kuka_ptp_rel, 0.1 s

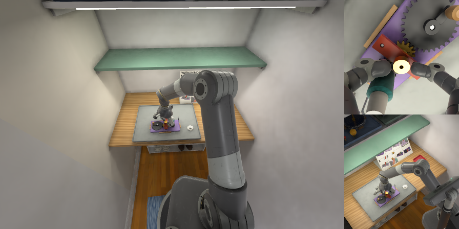R joints -18 40 20 96 -32 55 -21, 548 315 63, 0 0 -100, 62 79 0, 29, tips 0 -28 158, 30 111 168, 0 24 158, -30 111 168. Torso joints 780. Base. Camera 17 171 786, 65 12 -75, 18 -98 0

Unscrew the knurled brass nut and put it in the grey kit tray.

PTP_REL {A1 -0.12, A2 0.00, A3 -0.19, A4 -0.02, A5 0.14, A6 -0.04, A7 0.60}
GRIP(32.1)
SET_index({index_x 0.0, index_y 4.9, index_z -3.4})
SET_ring({ring_x 0.0, ring_y 2.4, ring_z -2.0})
